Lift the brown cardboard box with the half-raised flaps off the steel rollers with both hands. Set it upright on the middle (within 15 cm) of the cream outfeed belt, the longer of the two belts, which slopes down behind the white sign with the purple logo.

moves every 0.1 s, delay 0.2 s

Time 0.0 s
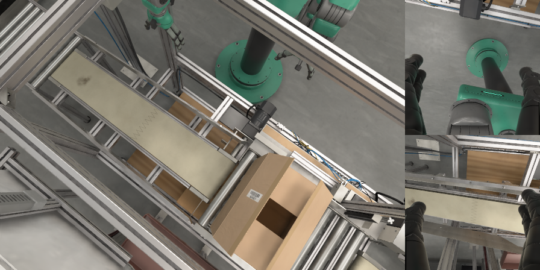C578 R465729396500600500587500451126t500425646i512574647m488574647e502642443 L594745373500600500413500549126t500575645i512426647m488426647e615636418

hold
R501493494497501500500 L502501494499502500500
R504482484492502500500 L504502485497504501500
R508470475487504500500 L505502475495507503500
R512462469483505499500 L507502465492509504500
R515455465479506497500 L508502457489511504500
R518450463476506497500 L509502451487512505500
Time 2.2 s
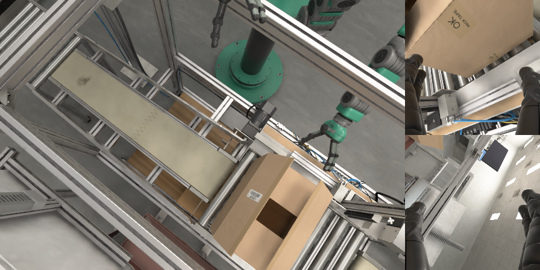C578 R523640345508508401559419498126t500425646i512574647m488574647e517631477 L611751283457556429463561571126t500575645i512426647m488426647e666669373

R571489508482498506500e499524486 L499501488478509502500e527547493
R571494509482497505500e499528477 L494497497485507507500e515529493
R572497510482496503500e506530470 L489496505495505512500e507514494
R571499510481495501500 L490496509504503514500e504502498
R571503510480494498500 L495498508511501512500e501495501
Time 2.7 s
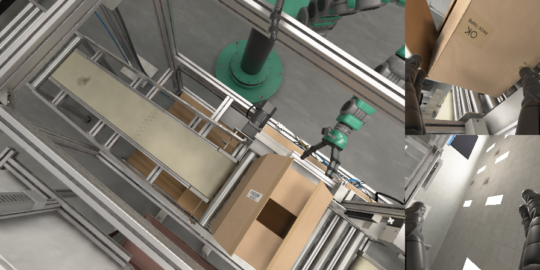C578 R560633349512478403565428524126t500425646i512574647m488574647e519641473 L610751276444528422469580551126t500575645i512426647m488426647e681693369

R571508511480492493500 L504501501511500511500
R571514511481489490500 L513505493508500510500
R569521509483486488500 L523511485500503505500
R566528506485483486500 L533516476489505499500
R559537501488481486500 L535520473482507493500
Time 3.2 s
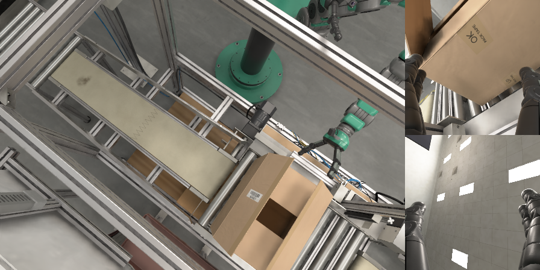C578 R597635356521446418551435556126t500425646i512574647m488574647e530658451 L612752276437526427455565562126t500575645i512426647m488426647e682691366

R551545494492480488500 L532519474480506488500e515527476
R542550487494481490500e529549455 L527518476481505485500e511524480
R531552481495484492500e525550458 L523516476483505484500
R523553476496486493500e525545462 L518515477485505483500
R513552472496489496500e522540466 L515512479487504484500
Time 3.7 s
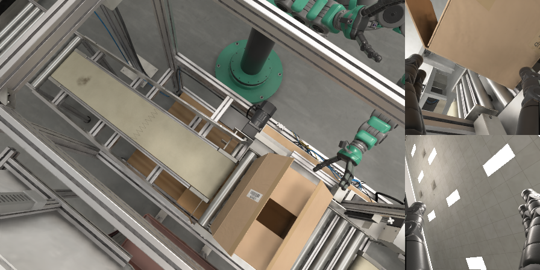C578 R624656354531428437513438577126t500425646i512574647m488574647e549680426 L628761263431517430477587544126t500575645i512426647m488426647e687699352

R506551467495493499500e518541468 L511511482489503485500
R494547463493499503500e512540470 L508507486492502488500
R485542459490505507500e508535471 L505505491494501492500
R475536458487509511500e502532472 L504504494496501494500
R468530460485512514500
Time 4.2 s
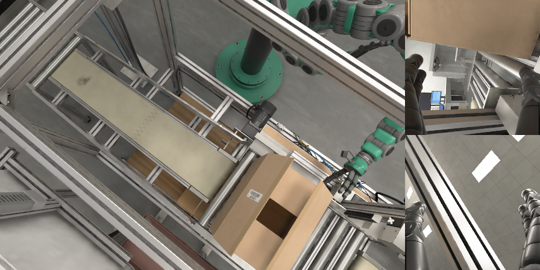C578 R628683337538422451502447585126t500425646i512574647m488574647e560703408 L634767254430522432504596527126t500575645i512426647m488426647e686703343

R461528460485515516500
R453528462483517519500
R445526466482518522500 L500500499
R440524473482517525500
R437523478484515527500
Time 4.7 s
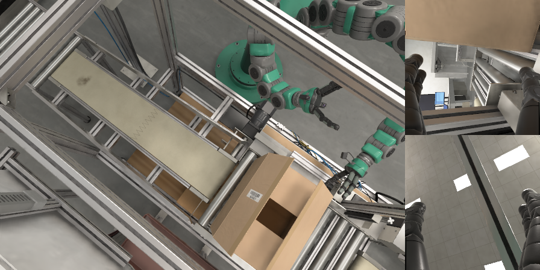C578 R609699316552422465533481592126t500425646i512574647m488574647e556720393 L635768253431523432508597525126t500575645i512426647m488426647e686703342

R436523481488514529500
R438522483492513531500e454506503
R441525481497512532500e455497505
R446527479501512532500e454482505
R449527477505513532500e463477506
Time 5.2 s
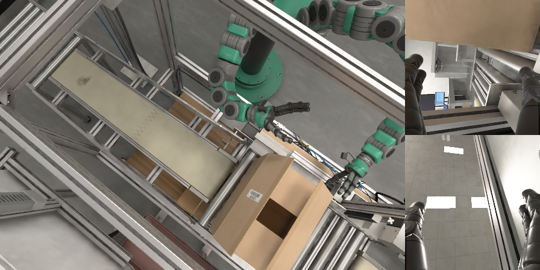C578 R577713305580450466552528581126t500425646i512574647m488574647e532729388 L635768253431523432508597525126t500575645i512426647m488426647e686704342

R452528475508514532500
R456528473510516531500
R460529472511518530500
R463530471512520529500 L500500500
R466529471512521527500
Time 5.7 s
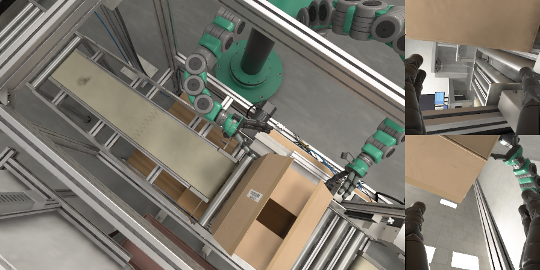C578 R551730291583505444547549573126t500425646i512574647m488574647e516722389 L635768253431523432508597525126t500575645i512426647m488426647e686704342

R469528470511523526500
R474528470510524525500
R477526473506524523500e537514491
R482522477503521520500e537517492
R487518483501518516500
